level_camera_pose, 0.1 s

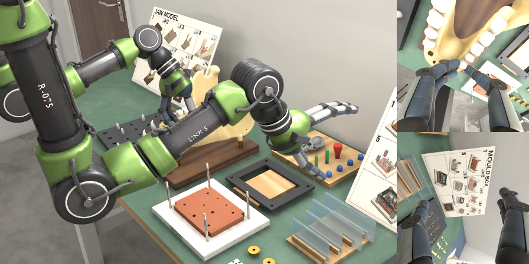R 216 548 883, 81 48 34, 41 -87 27, 126, tips 0 -75 146, 12 74 147, -12 74 147. L -112 656 1214, 0 100 0, 89 0 -46, 9, tips 0 11 145, 12 -13 146, -12 -17 146. Base. Camera 809, -5 49 87, 100 10 0
R554637471581548534541413527126t500500500i500500500m500500500 L472664553500600500589500454009t500500500i500500500m500500500 B500500500

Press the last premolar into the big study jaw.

L472666553500600500589500454000t500495498i500507497
